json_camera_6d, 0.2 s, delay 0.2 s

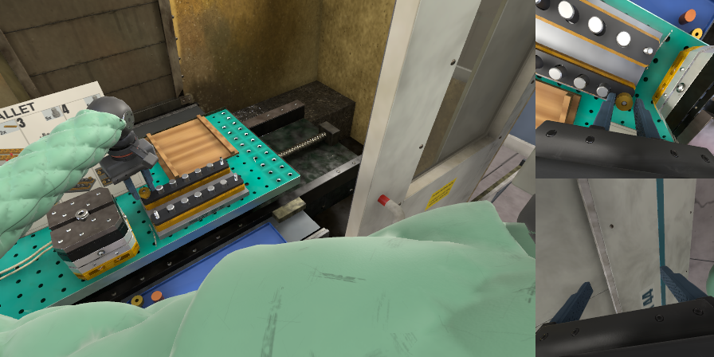R 547 308 862, -44 -4 90, 40 89 23, 110. L -309 29 781, 4 72 70, -71 51 -48, 31. Base. Camera 1568, -4 -72 -70
{"right": {"position": [0.547, 0.308, 0.862], "rotation": [0.805, -0.458, 0.378, 0.397, 0.888, 0.232], "gripper": 0.110}, "left": {"position": [-0.309, 0.029, 0.781], "rotation": [0.699, 0.478, -0.532, -0.714, 0.509, -0.481], "gripper": 0.031}, "base": [0.000, 0.000, 0.000]}

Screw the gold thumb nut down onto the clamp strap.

{"right": {"position": [0.547, 0.308, 0.862], "rotation": [0.805, -0.457, 0.379, 0.396, 0.889, 0.231], "gripper": 0.110}, "left": {"position": [-0.308, 0.027, 0.780], "rotation": [0.991, -0.119, 0.062, 0.127, 0.689, -0.714], "gripper": 0.031}, "base": [0.000, 0.000, 0.000]}
